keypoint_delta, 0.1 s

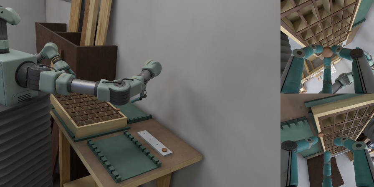R -14 525 1255, -47 85 24, -87 -49 1, 40, tips 0 -33 146, 22 13 145, -22 12 145. L -368 525 1386, 60 74 -30, 62 -20 76, 23, tips 0 19 146, 17 -10 146, -17 -9 147. Base. Camera 715, 4 37 93, 99 -11 0

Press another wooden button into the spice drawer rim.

R515497492516503487531524491t500509498i493495497m506496497 L498496498473519496489512520t500493497i491506495m510505496 B500500500
